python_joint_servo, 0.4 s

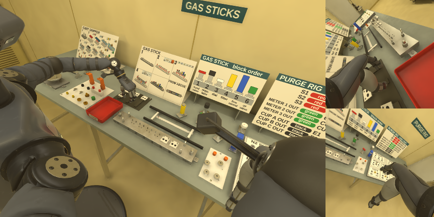R joints 50 122 -26 110 117 -71 4, 351 -492 1207, 0 0 -100, 100 0 0, 96, tips 15 -12 123, 21 106 124, 4 106 125, -13 107 122, -28 104 102. L joints 67 53 -72 86 106 -65 -55, 549 225 891, 0 -1 -100, -19 98 0, 45, tips 15 -17 124, 24 -77 125, 6 -77 125, -10 -40 66, -22 -39 59. Torso joints 676. Base. Camera 117 -455 1520, 56 49 -66, 71 -70 8
right.servo_j([0.868, 2.132, -0.456, 1.912, 2.049, -1.235, 0.066])
right.gripper.move(0.096)
right.move_thumb(0.015, -0.012, 0.123)
right.move_index(0.021, 0.106, 0.124)
right.move_middle(0.004, 0.106, 0.125)
right.move_ring(-0.013, 0.107, 0.122)
right.move_little(-0.028, 0.104, 0.102)
left.servo_j([1.164, 0.919, -1.248, 1.501, 1.851, -1.135, -0.960])
left.gripper.move(0.045)
left.move_thumb(0.015, -0.017, 0.124)
left.move_index(0.024, -0.077, 0.125)
left.move_middle(0.006, -0.077, 0.125)
left.move_ring(-0.010, -0.040, 0.066)
left.move_little(-0.022, -0.039, 0.059)
torso.move(0.676)
base.move(0.000, 0.000, 0.000)

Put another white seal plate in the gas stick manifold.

right.servo_j([0.870, 2.131, -0.462, 1.914, 2.047, -1.231, 0.066])
left.servo_j([1.157, 0.982, -1.227, 1.326, 1.948, -1.233, -1.203])
left.gripper.move(0.046)
left.move_thumb(0.015, -0.016, 0.124)
left.move_middle(0.006, -0.078, 0.125)
left.move_little(-0.021, -0.039, 0.059)
torso.move(0.678)
